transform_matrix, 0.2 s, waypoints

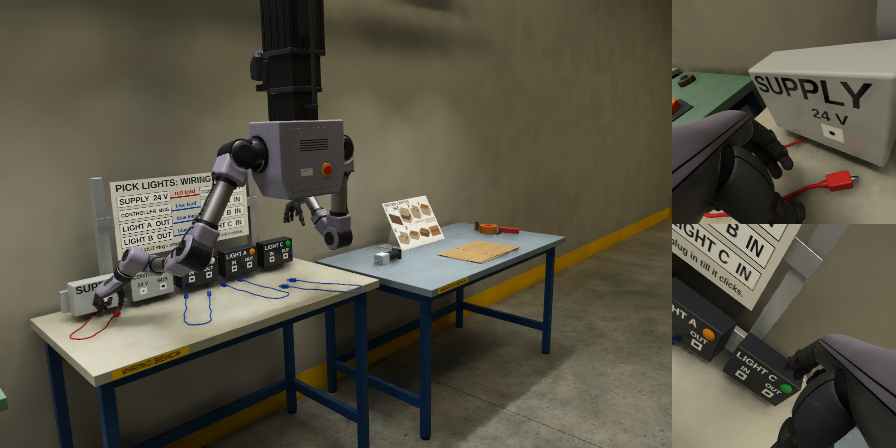R 385 -270 245, 0 0 -100, 100 0 0, 96, tips 15 -12 123, 26 105 124, 5 106 125, -16 106 122, -40 102 103. L 419 542 53, 21 -12 -97, -51 -86 0, 33, tips 15 -22 124, 23 -71 125, 5 -71 125, -11 -40 66, -27 -37 60. Base. Camera -1439 1149 677, 72 -66 -19, -68 -73 -3
right matrix: -0.001 1.000 0.000 0.385 1.000 0.001 0.001 -0.270 0.001 0.000 -1.000 0.245; gripper: 0.096; thumb: 0.015 -0.012 0.123; index: 0.026 0.105 0.124; middle: 0.005 0.106 0.125; ring: -0.016 0.106 0.122; little: -0.040 0.102 0.103
left matrix: 0.832 -0.514 0.209 0.419 -0.499 -0.858 -0.123 0.542 0.243 -0.002 -0.970 0.053; gripper: 0.033; thumb: 0.015 -0.022 0.124; index: 0.023 -0.071 0.125; middle: 0.005 -0.071 0.125; ring: -0.011 -0.040 0.066; little: -0.027 -0.037 0.060
base: 0.000 0.000 0.000

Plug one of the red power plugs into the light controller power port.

left matrix: 0.854 -0.468 0.225 0.416 -0.451 -0.883 -0.126 0.538 0.258 0.006 -0.966 0.055; thumb: 0.015 -0.024 0.124; index: 0.022 -0.071 0.125; ring: -0.011 -0.040 0.067
